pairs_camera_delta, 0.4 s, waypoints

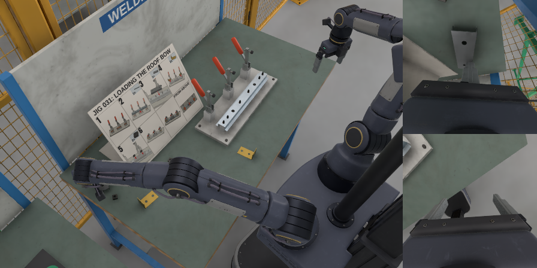R 505 -277 1332, 0 58 81, 90 -36 26, 110. L -388 137 1200, -21 12 97, -91 33 -24, 0. Base. Camera 1085, 0 -58 -81

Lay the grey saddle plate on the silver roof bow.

R: position x=-1 y=+0 z=-1 | L: position x=+18 y=+1 z=-24 rotation rx=-1.0 ry=+0.1 rz=-1.0 grip=+40 | base forward=+0 left=+0 turn_left=+0.0
